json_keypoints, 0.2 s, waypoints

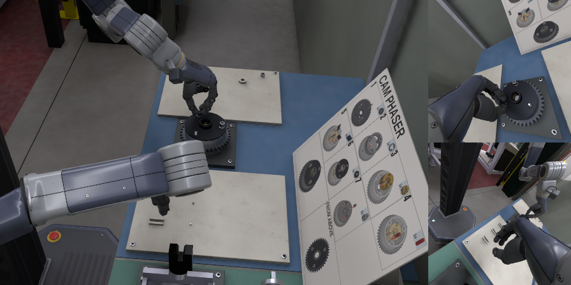R 388 -238 113, 0 0 -100, -34 94 0, 10, tips 15 35 125, 23 59 125, 6 60 125, -10 40 66, -21 39 60. L 431 85 77, 1 -2 -100, -90 -45 0, 5, tips 15 -36 124, 24 -55 126, 6 -57 125, -10 -40 66, -22 -40 59. Base. Camera 487 -793 802, -1 73 -69, 100 6 4
{"right": {"points": [387.3, -239.0, 233.4, 393.0, -252.5, 113.3, 382.8, -224.4, 113.4], "thumb": [14.8, 34.6, 124.7], "index": [23.4, 59.3, 125.4], "middle": [6.3, 59.8, 125.5], "ring": [-9.5, 40.1, 65.8], "little": [-21.0, 38.8, 59.8]}, "left": {"points": [429.9, 86.7, 196.8, 420.3, 79.2, 76.8, 442.5, 90.2, 76.9], "thumb": [15.2, -36.2, 124.2], "index": [24.1, -55.4, 125.6], "middle": [6.0, -56.7, 125.2], "ring": [-9.9, -40.1, 65.9], "little": [-21.6, -39.5, 59.4]}, "base": [0.0, 0.0, 0.000]}

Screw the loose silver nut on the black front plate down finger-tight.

{"right": {"points": [387.4, -238.8, 233.4, 393.2, -252.7, 113.4, 382.8, -224.0, 113.4], "thumb": [15.0, 35.3, 124.7], "middle": [6.4, 59.7, 125.5], "ring": [-9.6, 40.2, 65.3], "little": [-20.8, 38.7, 59.9]}, "left": {"points": [429.2, 86.0, 190.4, 421.4, 80.3, 70.4, 438.7, 90.2, 70.4], "thumb": [15.2, -37.6, 124.2], "index": [24.2, -49.9, 125.7], "middle": [6.0, -53.0, 125.2], "ring": [-10.0, -40.0, 65.9], "little": [-21.4, -39.6, 59.5]}, "base": [-0.1, 0.0, 0.000]}
